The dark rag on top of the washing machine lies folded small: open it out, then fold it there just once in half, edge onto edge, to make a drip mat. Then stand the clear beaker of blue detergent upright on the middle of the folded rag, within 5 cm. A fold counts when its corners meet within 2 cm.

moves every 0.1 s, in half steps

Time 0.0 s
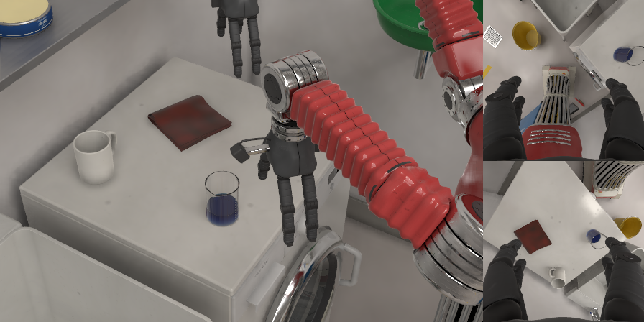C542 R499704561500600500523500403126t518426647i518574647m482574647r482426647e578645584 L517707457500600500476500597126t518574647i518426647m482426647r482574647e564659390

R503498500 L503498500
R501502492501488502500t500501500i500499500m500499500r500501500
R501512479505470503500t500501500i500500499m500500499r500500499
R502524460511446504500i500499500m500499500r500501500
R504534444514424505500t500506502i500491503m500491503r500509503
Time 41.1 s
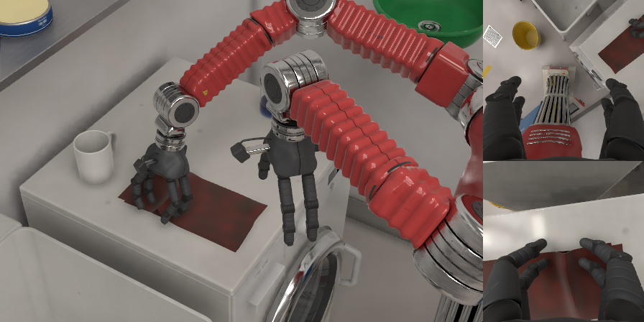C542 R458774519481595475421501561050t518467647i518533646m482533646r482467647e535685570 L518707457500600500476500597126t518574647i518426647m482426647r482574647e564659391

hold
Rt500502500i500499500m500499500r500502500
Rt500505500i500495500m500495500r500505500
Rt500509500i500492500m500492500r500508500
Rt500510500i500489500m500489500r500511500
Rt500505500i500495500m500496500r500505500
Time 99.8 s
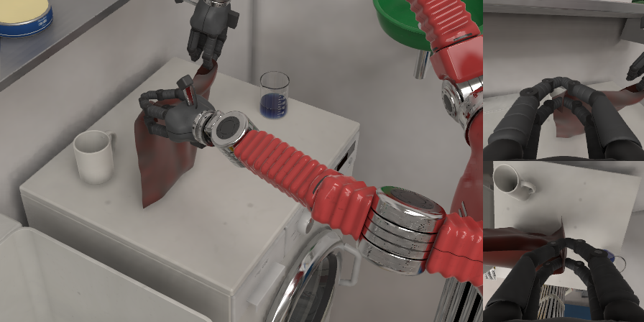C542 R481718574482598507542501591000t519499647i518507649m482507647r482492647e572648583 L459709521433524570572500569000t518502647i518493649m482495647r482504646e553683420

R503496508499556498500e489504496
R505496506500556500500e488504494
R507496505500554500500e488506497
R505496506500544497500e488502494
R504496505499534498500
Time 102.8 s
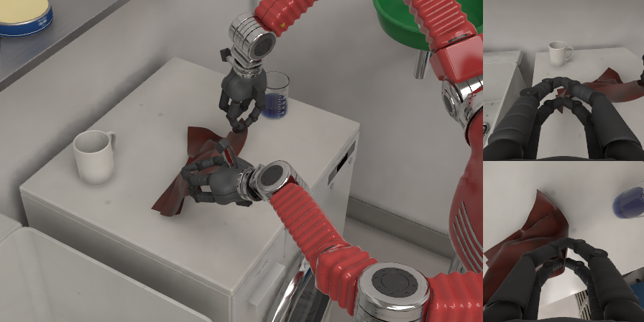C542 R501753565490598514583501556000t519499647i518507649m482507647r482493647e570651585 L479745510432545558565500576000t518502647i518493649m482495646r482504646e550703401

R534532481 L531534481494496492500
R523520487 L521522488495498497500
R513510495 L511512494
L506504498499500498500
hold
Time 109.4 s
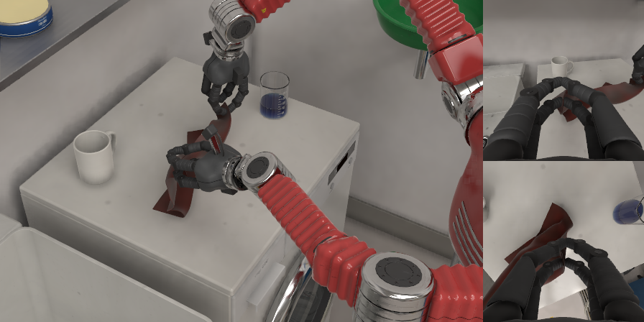C542 R489741568491599515586500552000t519499647i518507649m482507647r482493647e567651582 L470732511432537563568500573000t518502647i518493649m482495647r482504646e550698403

R447440516501504502500 L457436511509504511500
R447442516500504500500e475508487 L456436512510504510500
R448442518500506500500e471516492 L456440512510504510500
R451444518500506500500e470512485 L454442513510504510500
R450440517501506502500e466506473 L454440513509504508500
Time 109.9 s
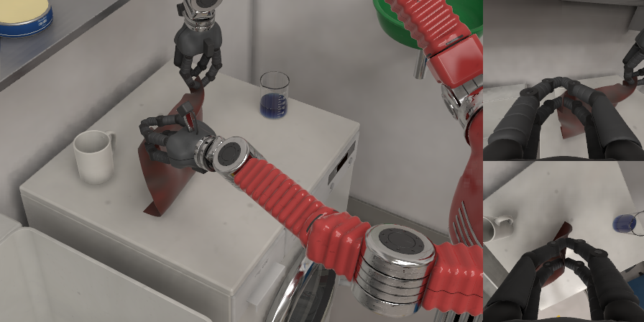C542 R475727572492599515588500548000t519499647i518507649m482507647r482493647e560653579 L458717514432526569571500570000t518502647i518493649m482495647r482504646e551692410

R450442514501506502500e465510474 L456440512509504508500
R459452512e468518485 L463448508507502509500
R470466511500504500500e476516489 L475464507505502506500
R485482507e487506490 L487480503
Re496500495 L496486501
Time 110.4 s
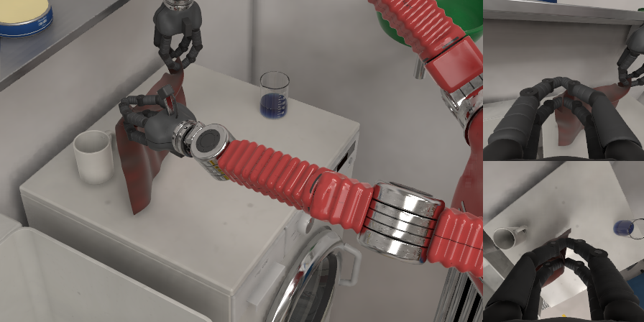C542 R467718574492599515589500545000t519499647i518507649m482507647r482493647e553656574 L451707516433519571573500569000t518502647i518493649m482495647r482504646e554682423

hold
hold
hold
hold
hold
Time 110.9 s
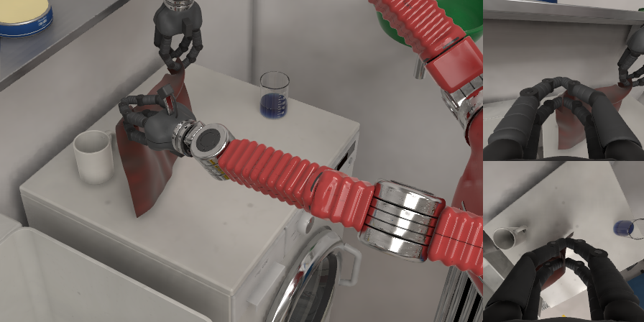C542 R467718574492598516589500545000t519499647i518507649m482507647r482493647e553656574 L451707516432519571572500569000t518502647i518493649m482495647r482504646e554682424

hold
hold
hold
R506506498 L509508498499500498500
R512518496 L518522496498500497500
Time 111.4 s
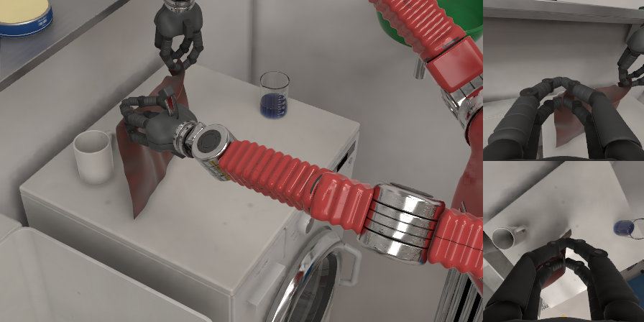C542 R467720574492598516589500545000t519499647i518507649m482507647r482493647e553656574 L452709516432520571572500569000t518502647i518493649m482495647r482504646e554682423

R519532495 L528536491495498497500
R525540493 L539540488492498493500e481550436
R533544490500498500500e510504515 L546542484492496493500e487546439
R537540489e523502526 L549540487492496493500e493536449
R541536488 L549542487494494492500e497536454
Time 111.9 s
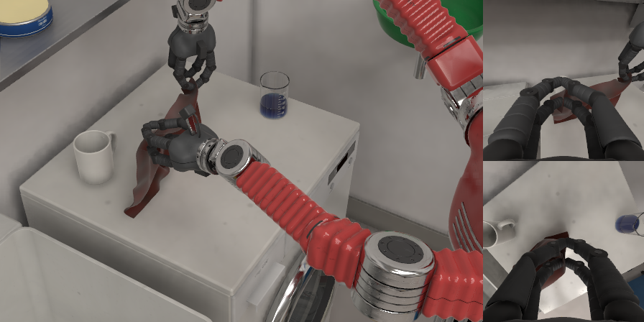C542 R474730572492598516589500546000t519499647i518507649m482507647r482493647e558656579 L461720512432529567570500571000t518502647i518493649m482495647r482504646e550694408

R540536486498498501500 L549540487494494492500
R543538487500498500500 L550544486493494491500
R540536486 L547542486491496492500
R541536488500498500500 L547542486492496493500
R541536488 L547544486494494492500
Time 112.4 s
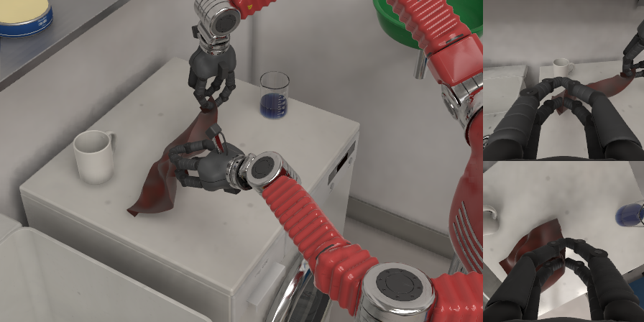C542 R485741568491598516588500547000t519499647i518507649m482507647r482493647e563657584 L474732509431537562566500575000t518502647i518493649m482495646r482504646e550700400

R540538486 L549544485493494491500
R540536486500498500500 L549542485491494492500
R542536485 L547542486491494492500
R543536487500498500500 L546542487493494491500e501510489
R543538487500496500500 L546544487493494491500e501510492
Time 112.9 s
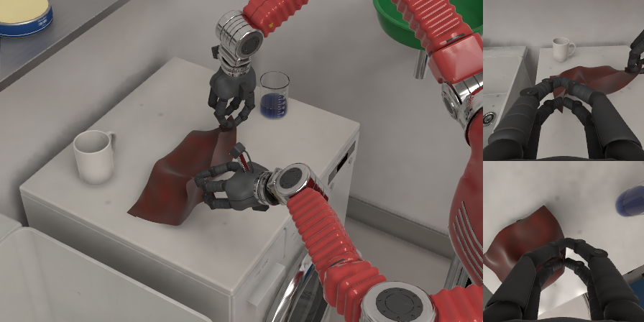C542 R495751565491598516587500549000t519499647i518507649m482507647r482493647e567658588 L486745505431547555562500578000t518502647i518493649m482495646r482504646e551705395

R541536488 L547544486494494492500e501514492
R541534488500496500500 L547544486494494492500
R542536485499496498500 L547544486493494491500
R540536486499496498500 L546544487493494491500
R540536486500496500500 L546544487494494492500
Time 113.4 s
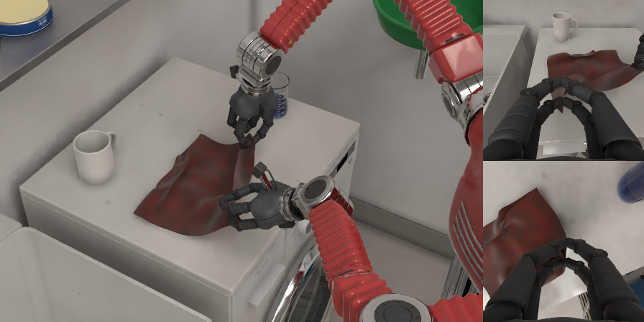C542 R505761561491598515586500552000t519499647i518507649m482507647r482493647e569659591 L497757501432555548558500582000t518502647i518493649m482495646r482504646e551709393

R543538487500496500500 L547544486494494492500
R543536487500496500500 L546544484493494491500
R541536488500496500500 L544544485493494491500
R540536486500496500500 L543542487494494492500
R534530488500496500500 L540534489495494494500
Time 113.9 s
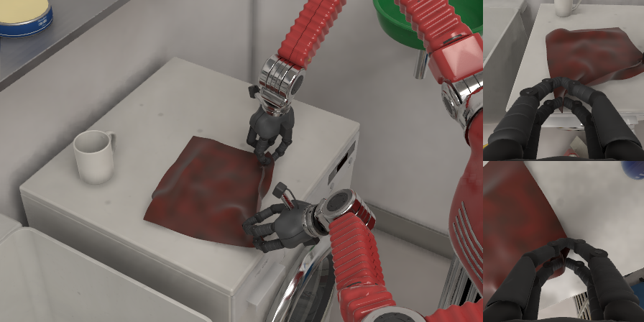C542 R516771558490598515584500555000t519499647i518507649m482507647r482493647e569661592 L509769497434562542554500584000t518502647i518493649m482495646r482504646e552715392

R525518493 L527524492495496494500
R513508497 L515512496
R506502498
L503498500
hold
hold
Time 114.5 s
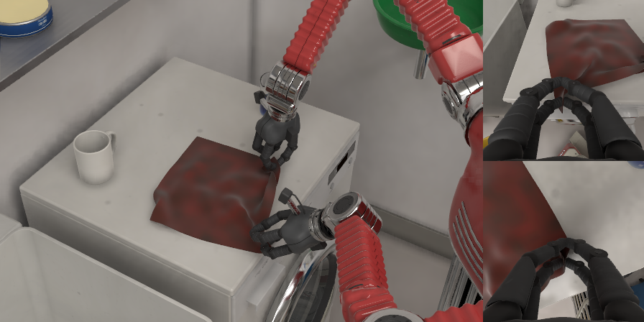C542 R518773557490598515583500555000t519499647i518507649m482507647r482493647e569662592 L511772496435564540553500585000t518502647i518493649m482495646r482504646e552716392

hold
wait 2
R501498502500498500500
R501498502500490500500
R502498499500480500500
R502498496500466500500e505498503
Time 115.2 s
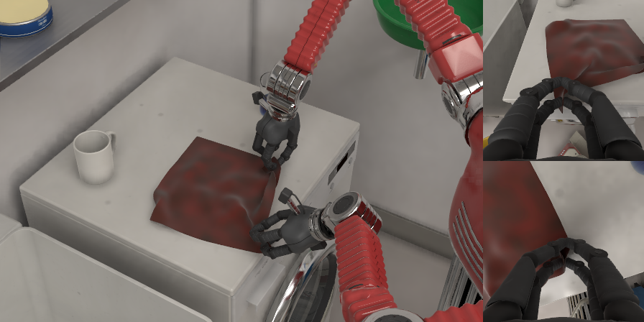C542 R518774557489598514577500563000t519499647i518507649m482507647r482493647e569662593 L511771496435564540553500585000t518502647i518493649m482495646r482504646e552716392

R502498496500456500500
R502498496500452500500
R502500496500452500500
R499498496498452501500
R500498497500454500500
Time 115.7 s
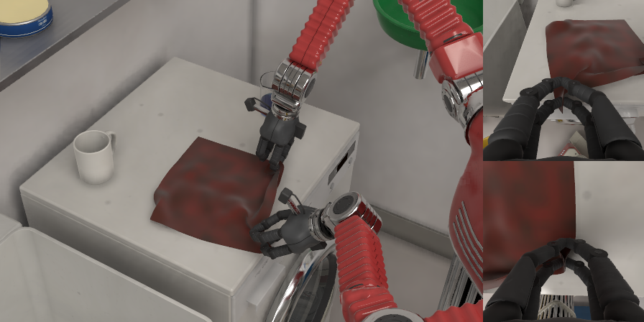C542 R517774556484598508544500590000t519499647i518507649m482507647r482493647e572663595 L511772496435564540553500585000t518502647i518493649m482495646r482504646e552716392

R502498499500462500500
R502500499500472500500e504498502
R502498499500484500500
hold
hold
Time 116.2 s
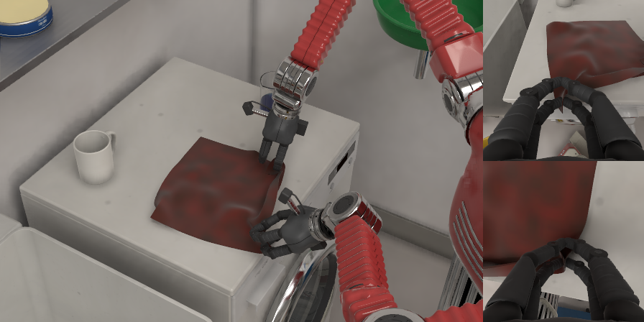C542 R518774555483598505528500596000t519499647i518507649m482507647r482493647e574663596 L511771496435564540553500585000t518502647i518493649m482495646r482504646e552716392

hold
R500498500t500530479i500454464m500459469r500542469
Rt500520486i500465475m500470479r500531479
Rt500498496i500491491m500493494r500507494
Rt500483499i500511497m500511499r500488499
Rt500483500i500514499m500514500r500485500
Rt500486502m500515502r500484502
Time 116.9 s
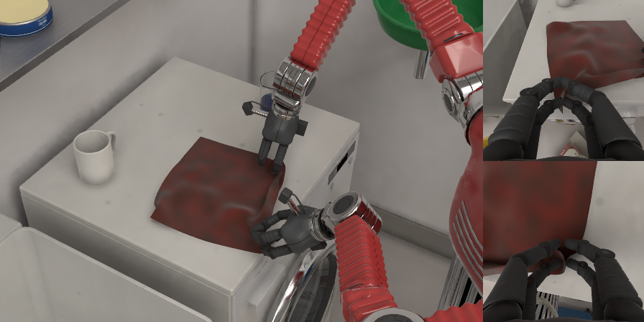C542 R517774555483598505528500596012t519485646i518513645m482514645r482485645e573663596 L511771496435564540553500585000t518502647i518493649m482495646r482504646e552716392

Ri500508501m500508501r500493501
Rm500502500
Rm500499500r500501500
hold
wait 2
R513498497
